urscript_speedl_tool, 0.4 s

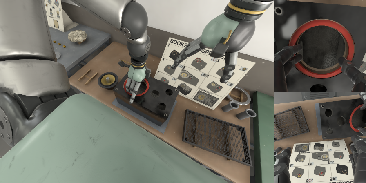R 199 233 227, 0 100 0, -85 0 52, 126, tips 0 -75 145, 23 74 147, 0 74 147, -23 74 147. L 5 427 299, 0 100 0, 51 0 86, 78, tips 0 48 145, 23 -47 147, 0 -47 147, -23 -103 129. Base. Camera 587, 0 85 52, 100 0 0

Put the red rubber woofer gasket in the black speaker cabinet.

speedl(in_tool([0.000, 0.000, 0.000, 0.00, 0.00, 0.00]), a=5) # right
rq_move(0) # right
set_thumb([0.000, 0.000, 0.000]) # right
set_index([0.000, 0.000, 0.000]) # right
set_middle([0.000, 0.000, 0.000]) # right
set_ring([0.000, 0.000, 0.000]) # right
speedl(in_tool([-0.001, 0.001, 0.013, 0.00, 0.00, 0.00]), a=5) # left
rq_move(47) # left
set_thumb([0.000, 0.000, 0.000]) # left
set_index([0.000, 0.000, 0.000]) # left
set_middle([0.000, 0.000, 0.000]) # left
set_ring([0.000, 0.000, 0.000]) # left
set_base([0.000, 0.000, 0.000])
